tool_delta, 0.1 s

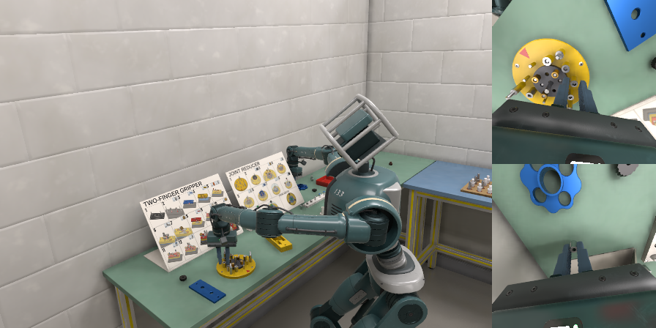R 211 819 2045, -9 99 -9, 71 -1 -70, 13. L -136 820 1308, -1 100 -1, -100 0 8, 19. Base. Camera 861, -2 31 95, 100 6 0

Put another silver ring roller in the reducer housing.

R494504455500500500487 L501499478 B500500500
